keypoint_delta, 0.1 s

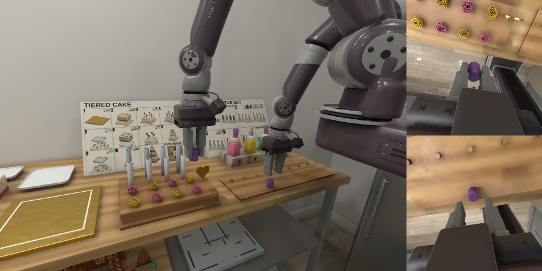R 255 301 599, 0 100 0, 91 0 42, 36. L -18 187 467, 0 100 0, 91 0 42, 23. Base. Camera 376, 1 29 96, 100 -3 0

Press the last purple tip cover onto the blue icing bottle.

R499505500 L502500503480500491520500510 B500500500
